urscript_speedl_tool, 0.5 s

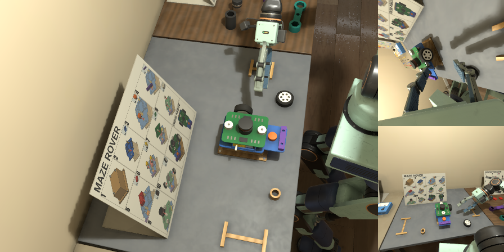R 137 1038 777, -15 69 -71, 29 71 64, 76. Base. Camera 1140, -7 85 52, 100 8 0

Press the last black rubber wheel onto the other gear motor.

speedl(in_tool([-0.029, 0.018, -0.005, -0.14, -0.01, -0.70]), a=5)
rq_move(115)
set_base([0.000, 0.000, 0.000])
